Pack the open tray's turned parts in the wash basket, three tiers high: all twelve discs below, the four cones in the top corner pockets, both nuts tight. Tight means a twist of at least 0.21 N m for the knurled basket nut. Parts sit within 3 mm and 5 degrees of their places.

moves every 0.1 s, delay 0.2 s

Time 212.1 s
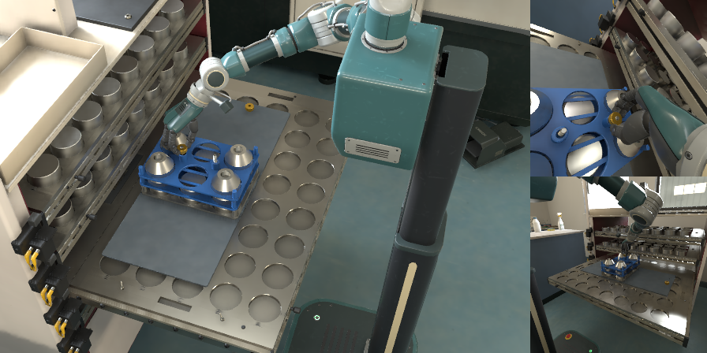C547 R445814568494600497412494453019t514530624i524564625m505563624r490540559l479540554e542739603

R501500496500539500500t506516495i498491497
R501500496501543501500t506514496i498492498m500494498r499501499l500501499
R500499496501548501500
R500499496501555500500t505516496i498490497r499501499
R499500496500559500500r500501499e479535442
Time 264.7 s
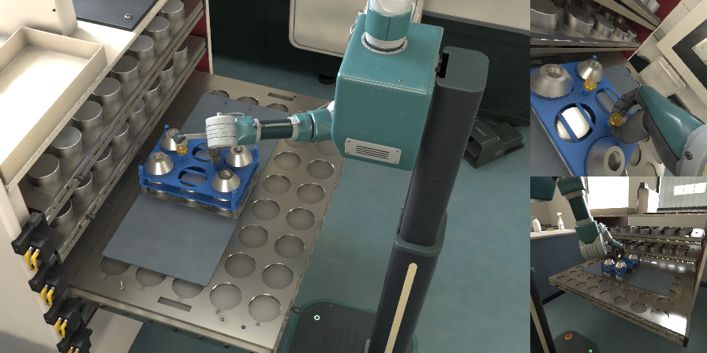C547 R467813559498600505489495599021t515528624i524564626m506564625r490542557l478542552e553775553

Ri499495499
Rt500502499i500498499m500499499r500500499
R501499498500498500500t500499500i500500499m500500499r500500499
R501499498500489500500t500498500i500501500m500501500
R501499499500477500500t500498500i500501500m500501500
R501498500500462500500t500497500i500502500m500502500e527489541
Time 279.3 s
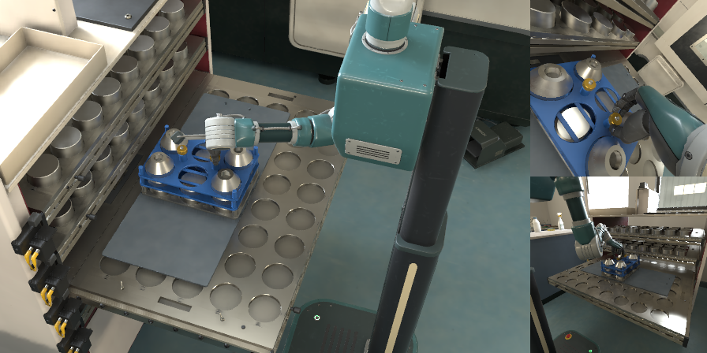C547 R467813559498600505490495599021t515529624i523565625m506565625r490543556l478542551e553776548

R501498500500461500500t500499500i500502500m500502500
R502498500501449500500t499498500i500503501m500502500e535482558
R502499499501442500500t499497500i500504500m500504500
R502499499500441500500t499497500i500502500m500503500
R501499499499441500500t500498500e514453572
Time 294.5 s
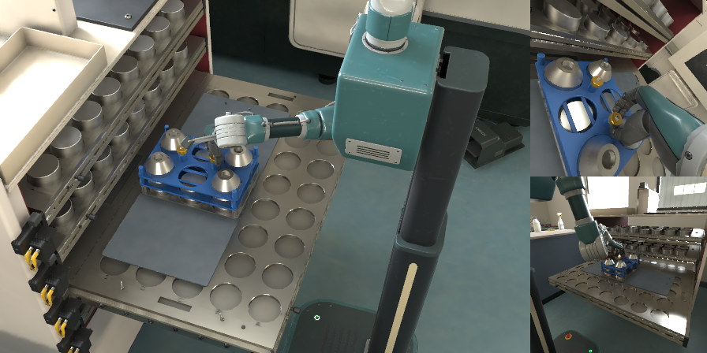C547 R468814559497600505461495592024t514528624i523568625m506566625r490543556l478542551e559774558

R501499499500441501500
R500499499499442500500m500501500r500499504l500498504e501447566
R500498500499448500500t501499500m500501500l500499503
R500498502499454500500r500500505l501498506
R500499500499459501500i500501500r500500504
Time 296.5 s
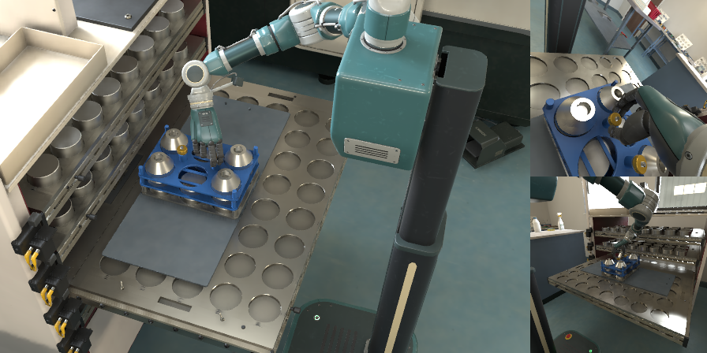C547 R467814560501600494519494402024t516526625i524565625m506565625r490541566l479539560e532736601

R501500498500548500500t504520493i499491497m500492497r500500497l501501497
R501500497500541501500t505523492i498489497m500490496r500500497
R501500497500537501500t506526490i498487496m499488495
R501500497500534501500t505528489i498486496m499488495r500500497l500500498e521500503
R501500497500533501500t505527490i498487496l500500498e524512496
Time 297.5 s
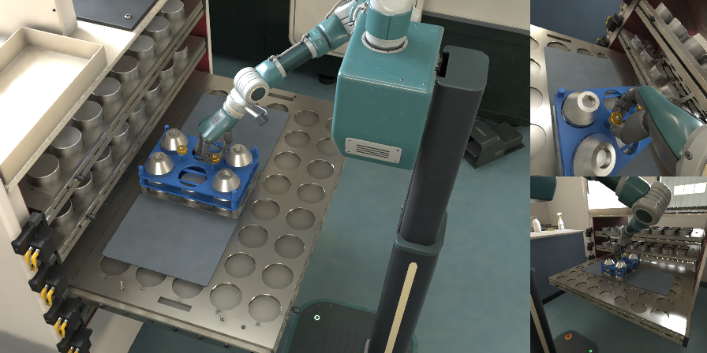C547 R468815560495600497408494461019t514531624i524565625m505564624r490541558l479540553e561739606

R499500496501553501500t506518494i498491497l500501499
R499499497501557501500t505517495r499501499
R499499497501559500500t505518494r500501499
R499499498500560500500t505520493i499490497
R499499498501561500500t504520493e466529429
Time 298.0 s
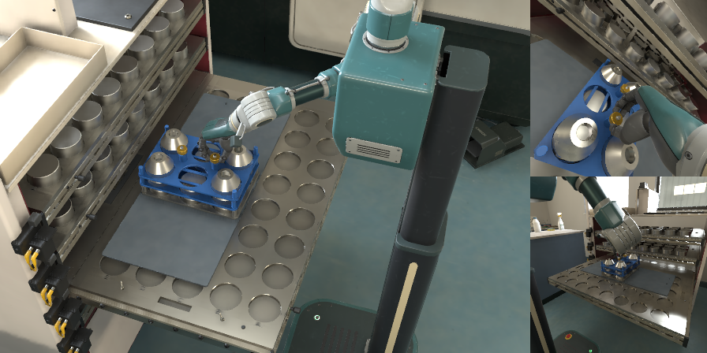C547 R468815559494600501410494543020t515530624i523565625m505564624r490542556l478542551e569763583

R499499498501553500500t502510498i499495499m500496499
R499499498501542500500t500499500i499500500m500500501
R500499498501519500500i500501500m500501500
R500498499501492500500t501498500i500502500m500501500
R501498499501473500500t501498500i500502500m500501499
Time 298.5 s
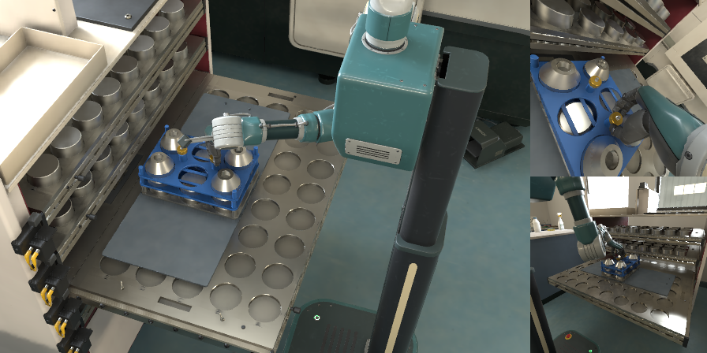C547 R468815559498600504482495598021t514529624i523566625m505565625r490543556l478542551e555776551

R502498499501468500500t500497500i500503500m500502499e523492536
R502498499500468500500i500501500
R501498499500468500500i500499500m500502500
R500499499500461500500t500498500i500499500r500498504l500498504
R500499500500449500500t500499500i501501500m501502501r500498509l501497508e520466563
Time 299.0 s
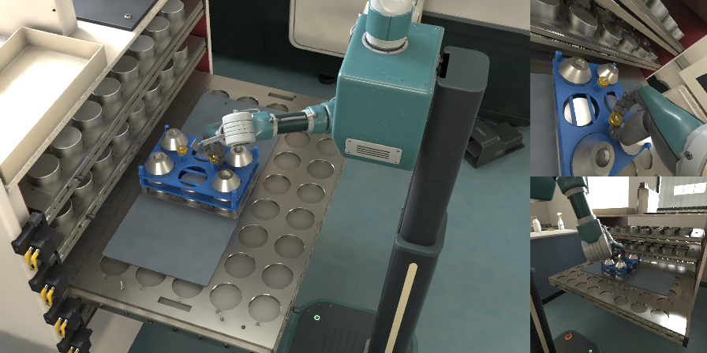C547 R468814559496600505448494585028t515526624i523569625m505568624r490543556l478542551e562773562

R501500500500441500500i501501500m501500501r500498507l501498506
R501500500500438500500m501501501r500499506l501499505
R500500500499445500500t500504500i500496500m500496500r500500503
R500500502499458500500m500495500l500500502e482452544
R500500501499482501500i500496500
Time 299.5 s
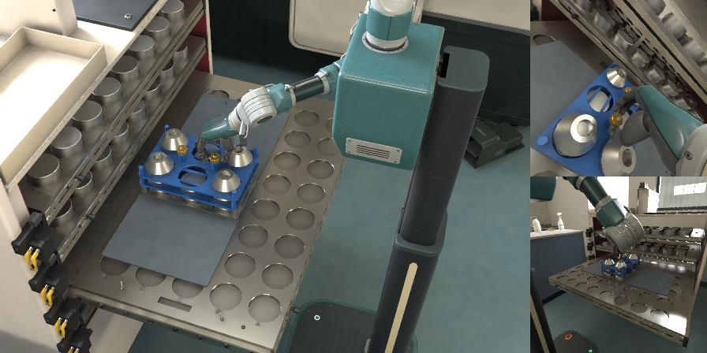C547 R468814559494600501401494511030t515525624i524569625m506570625r490540564l479539558e569755592

R500499500499509501500t500499500i500501500m500501500
R501500497499533500500t501513497i499495499m500495498r500500499l500500499
R500500497499550500500t502526491i498489496m500489495r500500497l501500497
R500500498500560501500t504533486i498483494m499484493
R499499499501564501500t505531487i498485495r500500497l501500497e492552426
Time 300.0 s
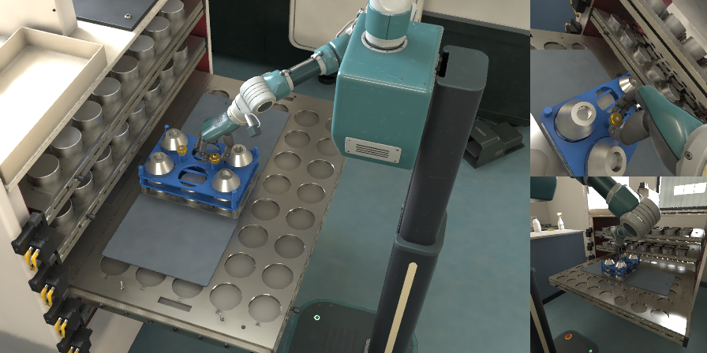C547 R468815559494600499400494495023t515528624i524566625m506566625r490540566l479539560e568750597

R500499499501557500500m499483493r500500497l501500497
R500499500501545500500t506528489
R501499501501536499500t508526490i497489496m500484493r500500497l500500498
R502499501501533499500t507522492i498492497m500487495r500500497l500500498
R503499500501525499500t508519494i498494498m500488496l500500498
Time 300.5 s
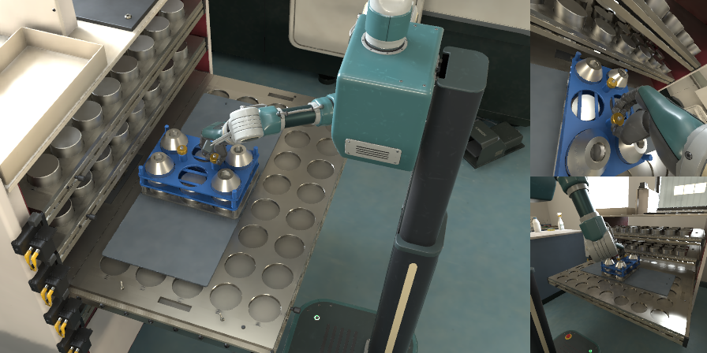C547 R467815558495600503439494579018t512531623i524562624m505567625r490540561l480539555e565772565

R503499500501514500500t508516495i498495499m500489496r500501498l500501498
Rt508514496m499487495
Rt508513496i498494498m499488495r500501498
R502500500500501499500m499490496r499501499l500501499
R501500500500509499500e491500495
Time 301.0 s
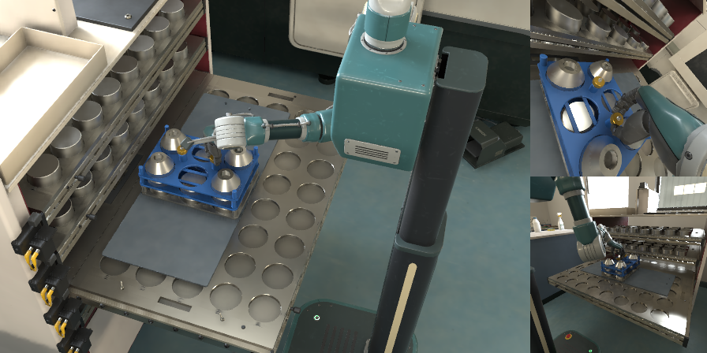C547 R467814559497600505469494595020t513531623i524564625m507567625r490541558l479540552e558776553

R501500500500521499500t506515496i498493498r499501499l500501499
R501499499500522500500t506519494i498491497m500490496r500502499
R501499499500513500500t508521493i498490497m500489496
Rt510520493
hold
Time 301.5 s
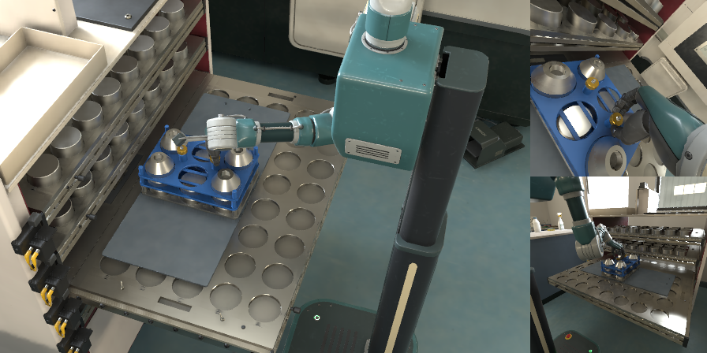C547 R467815559498600505489495599020t512530623i524564625m506566625r490542556l478541551e553776548

R502500499t511519494i498491497
Rt505509498i499496499m499494498
R502499499t500499500i499500500m499500500
Rt500499500i500501500m500501500
R501499499500499499500t500498500i499502500m501502500
R500499499500491500500t500498500i500501500m501503500
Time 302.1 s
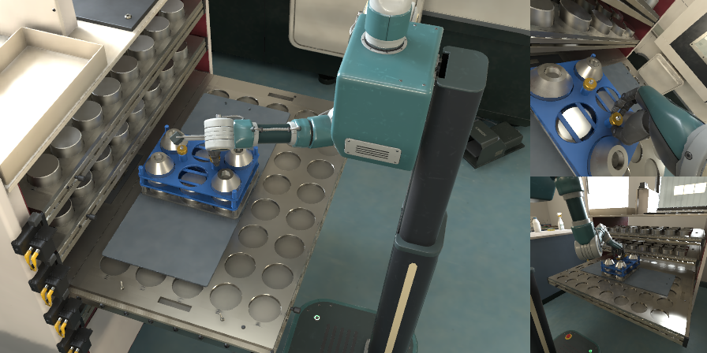C547 R467814559498600505492495600022t511529624i525565625m506567625r490543556l478541551e553776547

R500499499501480500500t500497500i500502500m500504500
R501498499501466500500m500502500e526494537
R501498499500453500500t501497500i500502500r500499502l500499501
R502498500500445500500t503498501i499502500r500500504l500498505e535477565
R502499499500442501500t504499501i499501500r500497509l501498509
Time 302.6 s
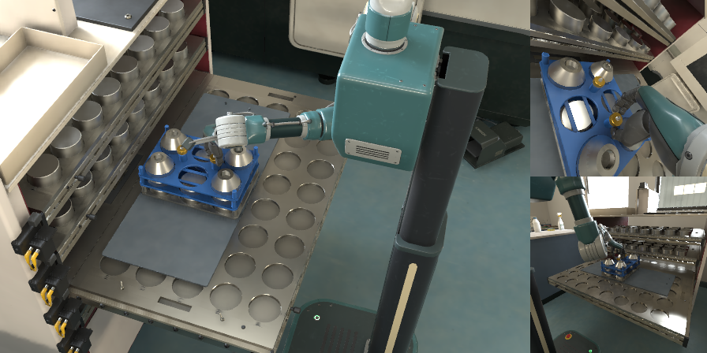C547 R467814559497600505458494590029t511526623i525568625m507571625r490543556l478541551e558775555

R501499499500442501500t503502500i499499500m499499500r500498508l501499507
R500500498499442500500t502507499i499496499m499497499r500499503l501500502e506450569
R500500499499449500500t501505500i500495500m500495500r500500502l500500501
R500500501499461500500
R500500501499476501500t500497501i500497501m500496501
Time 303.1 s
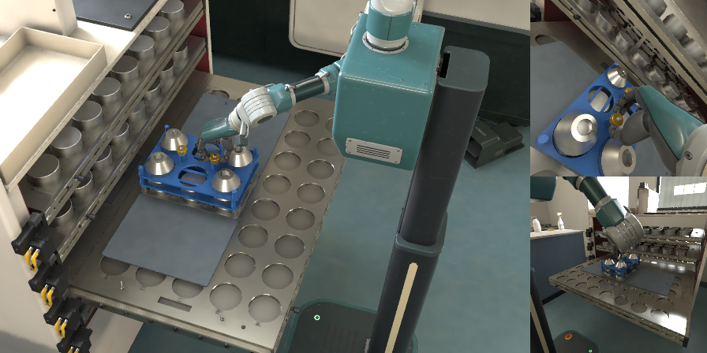C547 R468814559494600501401494512025t515528624i523567625m506569625r490541564l479539559e570758588

Rt500506498i500498499m500498499
R501500499499499500500t501520493i499492497m499493496r500500498l500501498
R501500499500502500500t502531488i498487495m499488494r500500497l501500497
R500499499500502500500t501523492i498490497m500490496l501501497
R499498500500502500500i498490497r500500497l501501497
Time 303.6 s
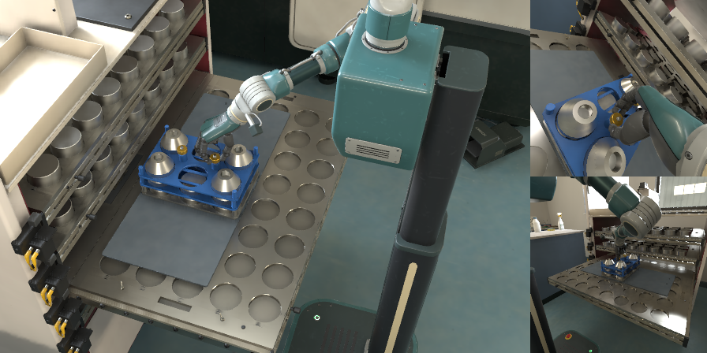C547 R468815559494600499402494484020t516530623i524564625m506566624r490540565l478539558e567747600

R499499499500507500500t501523492i498489497m500489496r500500497
R499499499500516501500l500500498
R500498499500522501500t502527489i498488496m499487495r500500497l500500498
R500499500500524500500t505531487i498486495m499485494l500500498
R500499500501524500500t507532487m499484493r500501497l500501498e504521476
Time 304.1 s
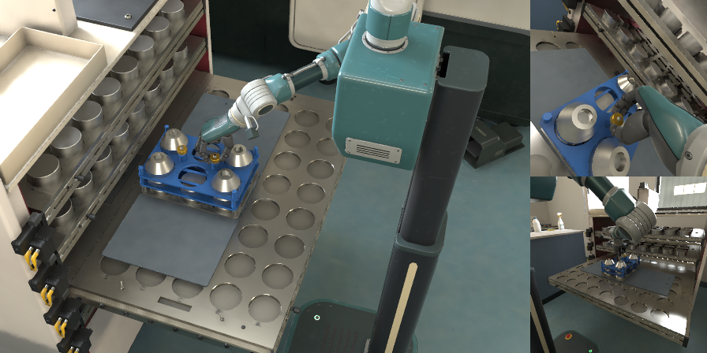C547 R468815559493600499400493499020t513530624i524563625m506566625r490540561l479540555e569751597

R500499500501524500500l500501498
R500499500501523500500t510531487
R500499500501522500500m499483493r499501499l500501499
R500499501501521500500
R501499501500520500500t515530487r500501499
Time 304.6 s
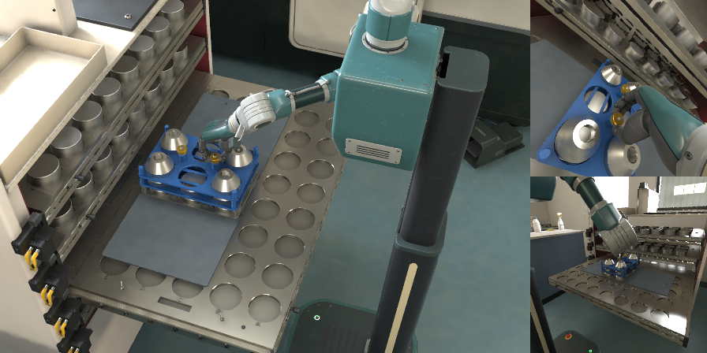C547 R468815559494600501408494539017t508531623i525561624m506566625r490541557l478541552e570762584

R501499501500515500500
R501499501501508500500t518529488i497489496m499484493r500501499
hold
Rt519528488i496490496
Rt516527490i497490496m499485494
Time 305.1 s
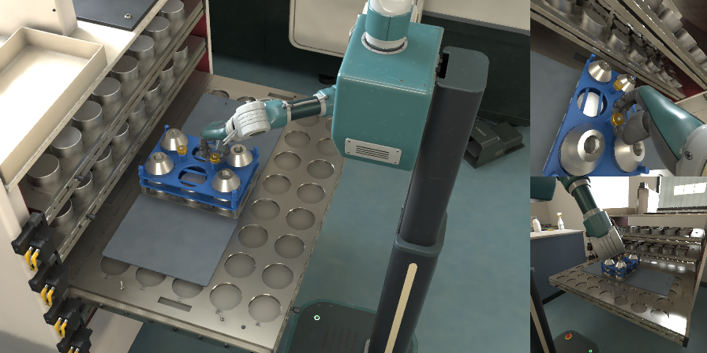C547 R467815559494600503420494559017t507532623i525560624m506567625r490542556l478542551e569768574

Rt509513496i498495498m500493497
R501498501t499500500i500499500m501500500
Rt499499500i500501500m500501500
Rt500499500i500501500m499501500
Rt501499500i500502500m499502500
Rt500498500i500502500m500504500
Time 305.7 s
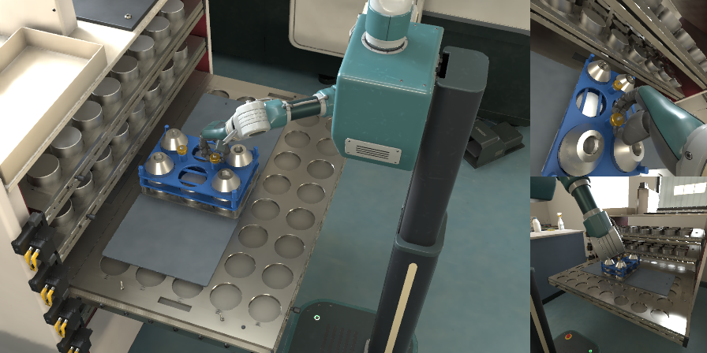C547 R467814559494600503420494559021t506529623i526562625m507568625r490543556l478542551e569768573

Rt504491500i500507500m500507500r500499502l500500502
Rt506493501i499509500m500504500r500498506l501498505
Rt506495501i498506500m500501500r500499505l500499503
Rt504499501l501498505
Rr500500502
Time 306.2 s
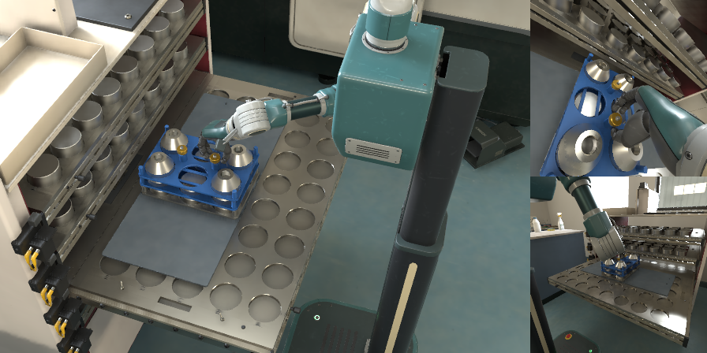C547 R468814559494600503420494560035t510522624i526570625m506574625r490541558l478541553e569768573

Rr500500502
R500494499t501500500r500500502l500500502
R500484499500499500500r500500502
R496480501500495500500r500500502l500500501
R490483503500488500500e492489521
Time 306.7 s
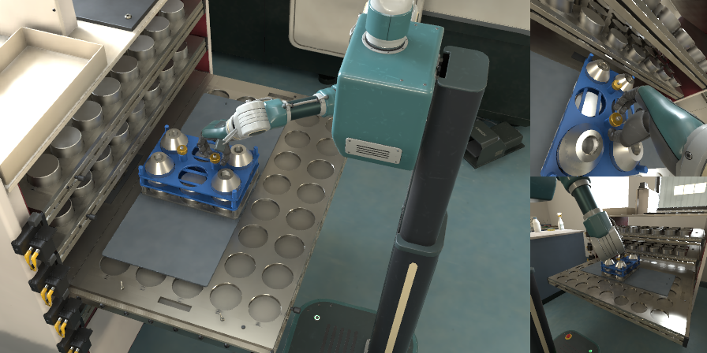C547 R468814559495600503420494560037t514521625i524573625m506573625r490541563l479539558e569768573

R485489505500483500500r500499501
R483493506500481500500r500499501
R484495505500480500500
R485496504500480500500
R485497504500480500500
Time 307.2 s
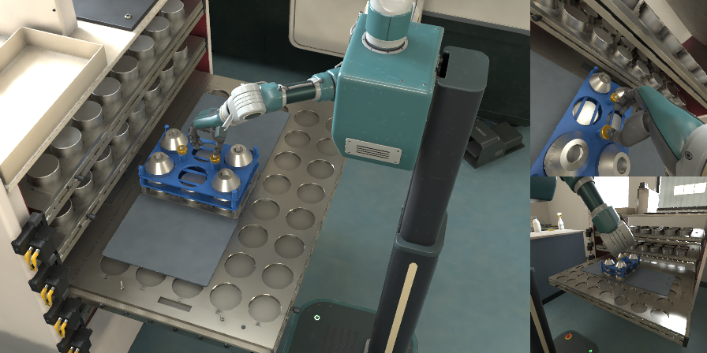C547 R462807561494600502409494541037t515521625i524573625m506573625r490540566l479539559e565763583

R485498505500480500500
R484499505500480500500
R484499505500480501500
R484500505500481501500
R484502506499482500500
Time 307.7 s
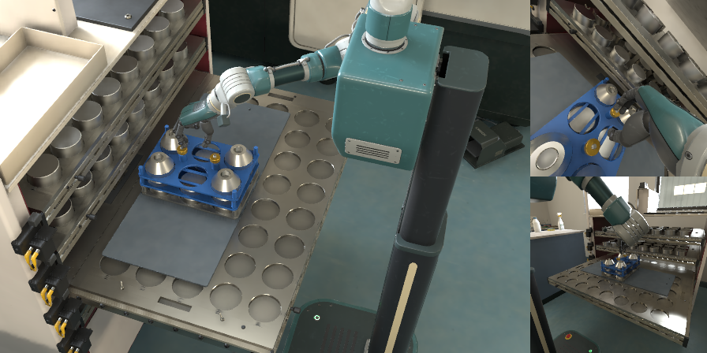C547 R454806564494600501400494506037t515521625i524573625m506573625r490540566l479539559e559755593

R486503505499485500500
R490504503500489500500
R495503501500494500500
hold
hold
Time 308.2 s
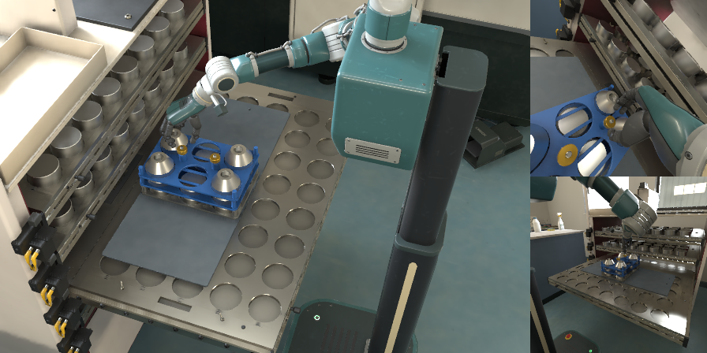C547 R446807567494600499403494477037t515521625i524573625m506573625r490540566l479539559e550748598

hold
hold
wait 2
R501506498t500501500i500499500m500499500
R501512498t501506499m500497499
R501514498t500503500m500498500
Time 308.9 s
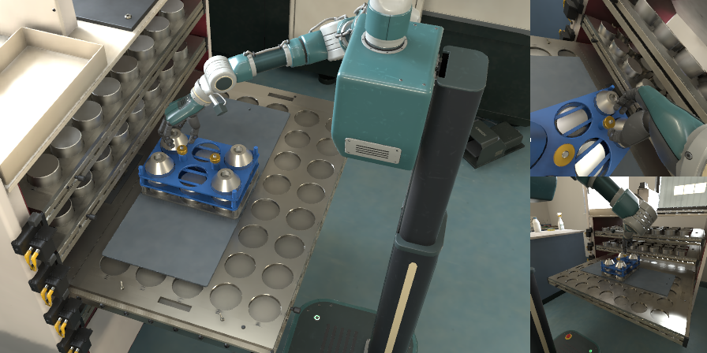C547 R445808567494600498403494476037t515521625i524573625m506573625r490540566l479539559e550748598

R501512499t500505499i500499500m500498499
R501509499t501514497i499493499m500493498r500501498l500500498
R501507499t500503500i500496500m500496500r500500501l500500501
Rt500496501i500492501m500492501r500500501l500500501
R500501498500501501500t500504499i500499500m500499500r500500501l501500501
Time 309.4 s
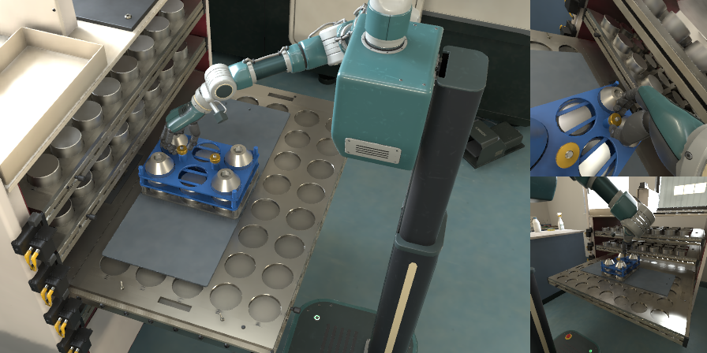C547 R446814567494600498403494476024t515529623i523568625m506567624r490540565l478539558e550750596

Rt502518495i499494498m500494497r500500497l501500498
R501500499500502500500t502526491i499492496m500492495
Rt502519494i499494498m500493497r500500497l501500497
R499499498500503500500t502521493i499492498m500491497r500500497
R500499498500511500500t502524491i498490497m499489496r500500497l500500498
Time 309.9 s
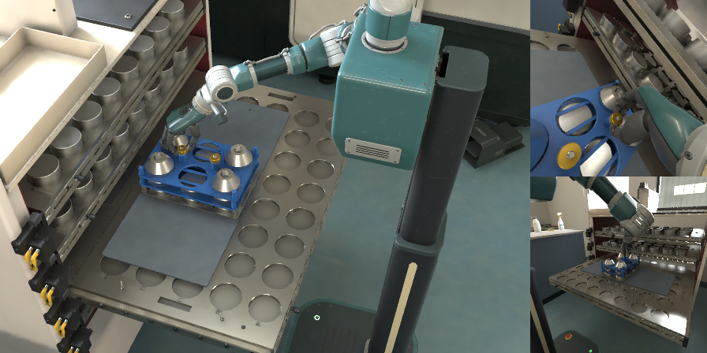C547 R446815567494600498403493478020t516530623i524565624m506566624r490540564l479539558e550750596

R500499498500520500500t503527489i498489496m499488495r500500497l500500498
R500499498501525501500t504529488i498488496m499487495r500500497l500500498
R499499499501527501500t506531487i498486495m500484494l500501498
R499499500500527500500r500501497l500501498e501519476
R500498500500526500500t511531487i498487496m500483493l500501498
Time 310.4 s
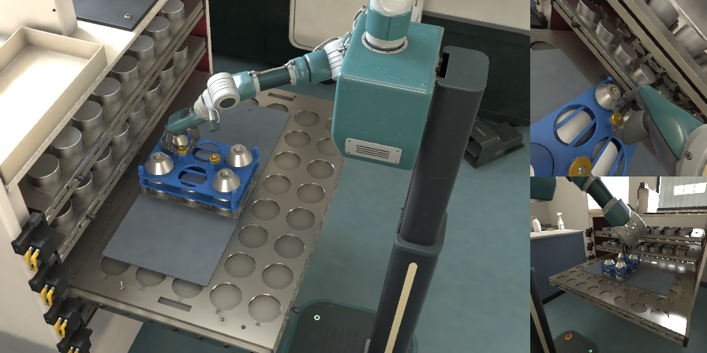C547 R446815567493600500400493505019t511531623i523563624m505566624r490540559l479540554e552757590

R500499500501524500500
R500499500501524500500t514531487r499501499l500501498
R501499500501523500500t515532487i498489496
R501499500501521500500t517532486m498482492r500501499
R501499501500513500500
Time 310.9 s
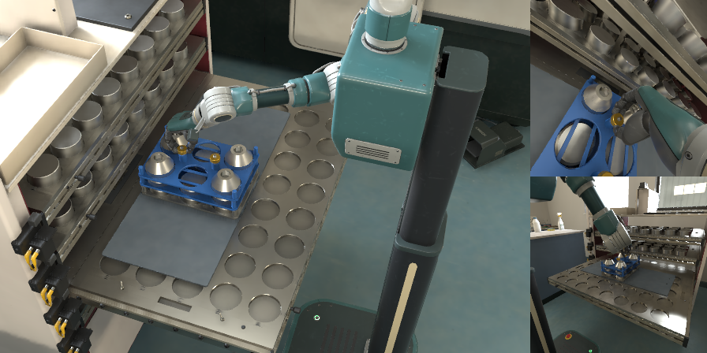C547 R445815566494600502412494546018t507531623i524561624m507566625r490541557l478541551e552766577

R501499501500506500500t519532486m498481492r500502499
hold
hold
Rt514525491i497491497m500486494
Rt505508498i498496499m501496499
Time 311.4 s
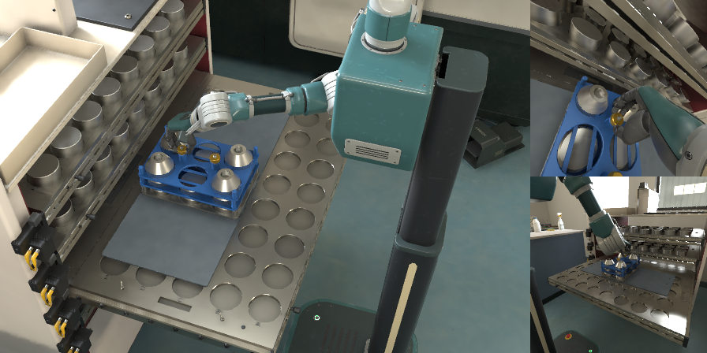C547 R445815567494600503420494559017t508532623i525562624m505566625r490543556l478542551e550769571

R500498500t499499500i499500500m501501500r500499500
Rt499499500i500501500m500502500
Rt500499500m500503500
R501499498t500499499i500501499m500504500
Rt501493500i499505500m500506500r500500501l500499501
Rt505491500i500508500r500499504
Rt506494501i499508501m500502500l500499504
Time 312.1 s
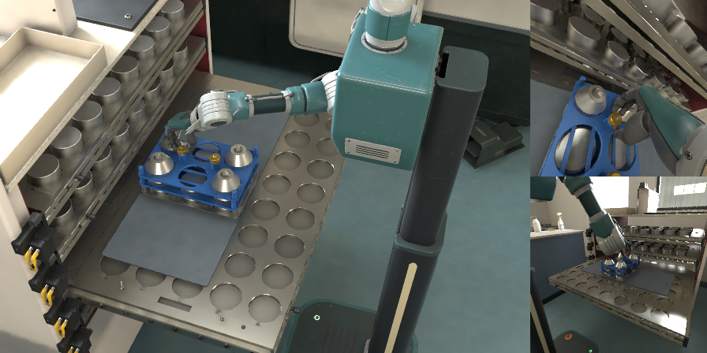C547 R445814567494600503420494560023t507529623i526565625m506569625r490542556l478542551e550769571

Rt506498501i499503501r500499507
Rm501499500r500499505l501499506
Rr500500504
R500498499r500500502l501499504
R501490498500499500500r500500502l500500502
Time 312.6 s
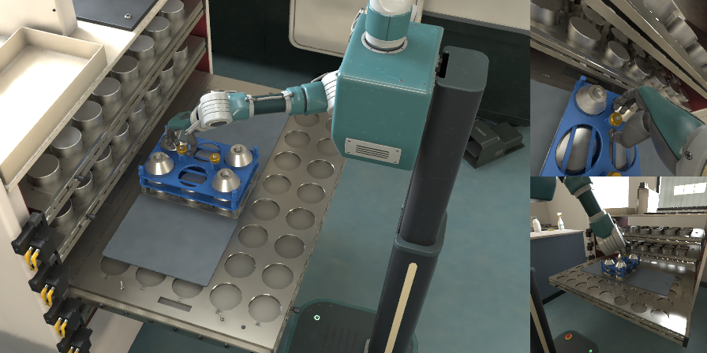C547 R445814567494600503420494560036t514521624i524572625m506573625r490541563l478540555e550769571

R503481498500497500500t501500500
R509480496500491500500
R517485494500485500500
R521490493500481500500
R521494493500480500500
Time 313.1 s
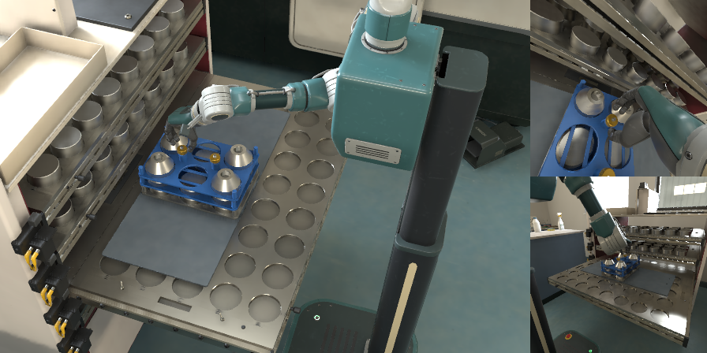C547 R447809566494600503417494555036t515521624i524572625m507572625r490541566l478539559e551768574

R519496492500480500500e519483527
R519498492500480500500
R519499493500480500500
R520500493500480500500
R520501492500480500500
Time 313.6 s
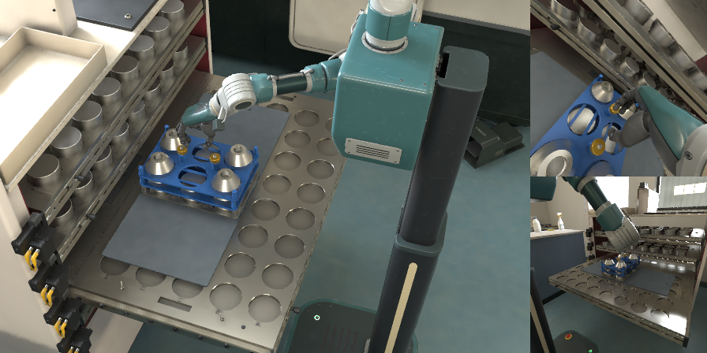C547 R457805563493600501403493523036t515521624i524572625m507572625r490541566l478539559e562760586

R520502493500482500500
R516504494499487500500
R512505496499491500500
hold
R503501498
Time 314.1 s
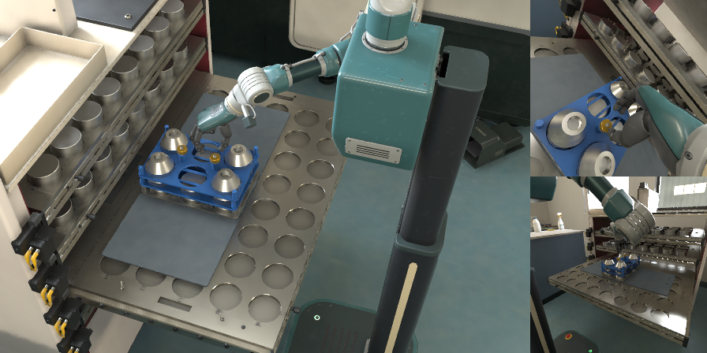C547 R466806560493600499401493492036t515521624i524572625m507572625r490541566l478539559e569751596

hold
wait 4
R500506499501499500500t500502500i499498500
R500512499t500507499i499496499m500497499r500500499l500500499
R500514499t500501500i500499500m499500500r500499500l501500500
R501513499500500499500t501508498i500495499m500496499r500500499l501500499
